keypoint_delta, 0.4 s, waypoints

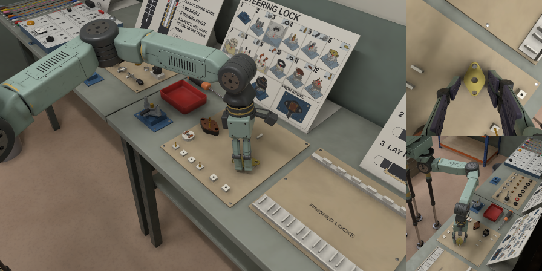R 113 655 629, 15 99 -8, -26 -4 -97, 53. Base. Camera 682, 0 68 73, 100 0 0

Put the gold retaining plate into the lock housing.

R501502500494499481502501519 B500500500
